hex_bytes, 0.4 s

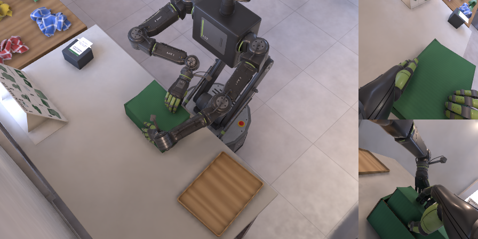R 7 1594 987, -21 90 -38, -43 -44 -79, 51, tips 16 15 125, 21 81 125, 4 81 126, -12 74 122, -28 76 109. L -60 1615 905, 41 52 75, 82 -57 -5, 29, tips 55 -104 75, 27 -143 97, 5 -153 102, -18 -144 97, -40 -123 85. Base. Camera 2506, 1 87 50, 100 -1 0

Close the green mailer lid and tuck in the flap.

81B7BD7EB8E47F88048258067C78027FF8218017FF8198078008388018008387FF800800800800800800B23800800800800800800800800800800800800800800800800800800
